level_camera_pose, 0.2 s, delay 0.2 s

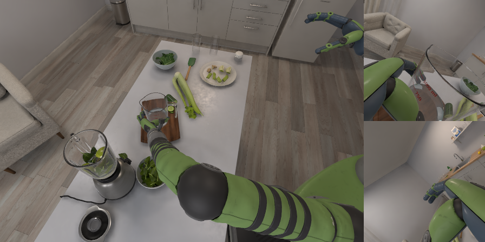R 411 329 553, -99 11 12, 10 -18 98, 118, tips 15 -28 141, 23 110 144, 6 110 144. L -122 754 551, 29 50 82, 95 -4 -31, 102, tips 12 9 145, 24 -107 143, 6 -107 143. Camera 956, 0 82 57, 100 1 0
R603582388401511512510482598118t500500500i500500500m500500500 L469689388529550582595496469102t500500500i500500500m500500500

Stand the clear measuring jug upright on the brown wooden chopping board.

R603582388401511512509482598118 L467711402528550582595497469087t503475501i498522502m500512500
